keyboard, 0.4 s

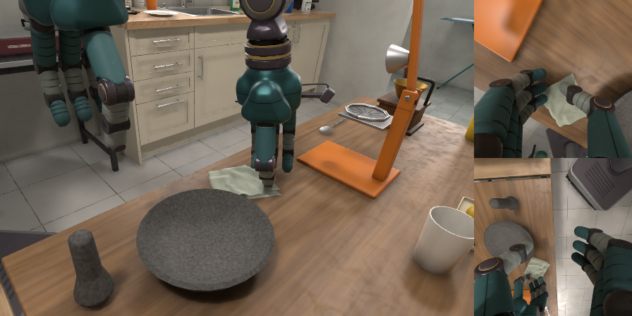R -211 212 449, 0 100 -2, -68 2 74, 99, tips 0 -65 232, 37 62 235, 0 62 235, -37 62 234. L 100 365 569, 14 99 2, -20 5 -98, 30, tips 0 30 232, 37 -28 234, 0 -28 234, -37 -27 234. Camera 399, 4 52 86, 100 -7 0

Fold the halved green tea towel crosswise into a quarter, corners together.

L> s1 q1 z22 thumb 0 14 0 index 0 -10 0 middle 0 -9 0 ring 0 -15 0
